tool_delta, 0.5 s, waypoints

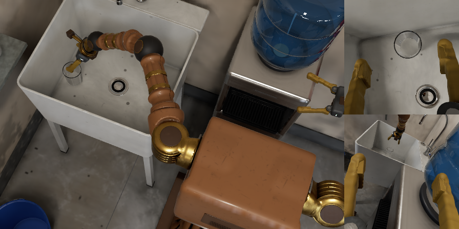R 481 1295 625, -91 19 36, 33 -18 93, 100. L -307 1649 931, -51 85 15, 28 0 96, 100. Camera 1877, 4 92 39, 100 -5 0

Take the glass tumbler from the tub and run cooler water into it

R445490511500500500500 L470501549
